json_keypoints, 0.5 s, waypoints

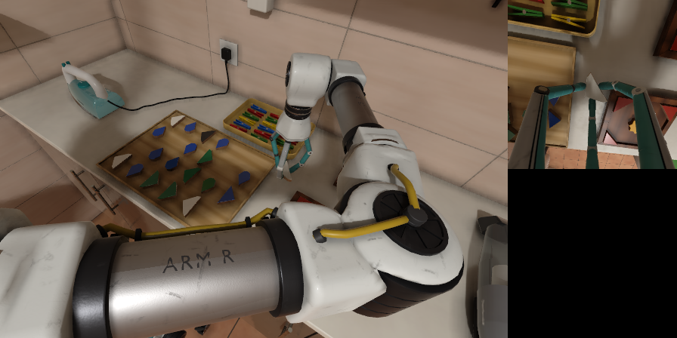R 580 -288 71, 0 0 -100, -36 -93 0, 29, tips 0 -21 199, 18 10 200, -18 10 200. Base. Camera 144 -430 598, 56 31 -76, 54 -84 5
{"arm": {"points": [580.0, -288.2, 191.1, 588.6, -265.4, 71.0, 571.1, -311.4, 71.1], "thumb": [0.0, -21.1, 199.1], "index": [18.3, 10.3, 199.6], "middle": [-18.3, 10.4, 199.5]}, "base": [0.0, 0.0, 0.000]}

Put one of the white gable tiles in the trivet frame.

{"arm": {"points": [552.8, -391.6, 188.9, 548.8, -375.4, 68.8, 555.5, -409.0, 69.0], "thumb": [0.0, -16.1, 198.1], "index": [10.8, 5.8, 197.5], "middle": [-10.8, 6.9, 197.5]}}
